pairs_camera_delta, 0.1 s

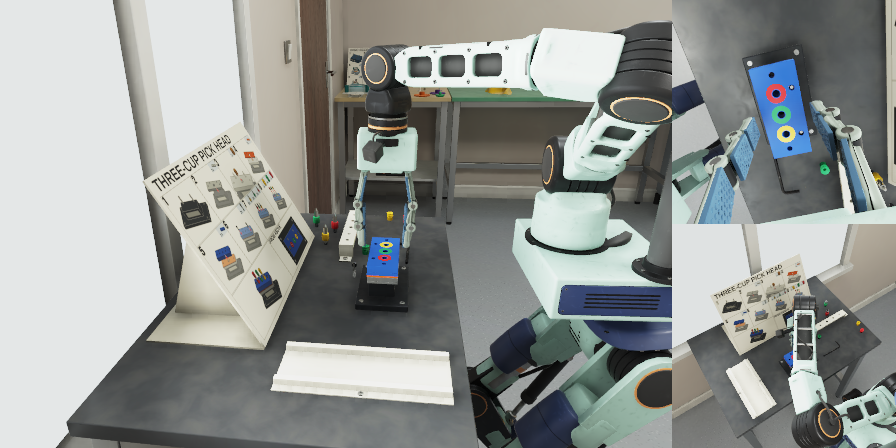R 85 17 884, 1 93 38, -100 -3 9, 63. Camera 1314, -2 -93 -38

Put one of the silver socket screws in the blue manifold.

position x=-9 y=-12 z=+3 rotation rx=-0.4 ry=-16.8 rz=-7.2 grip=-10
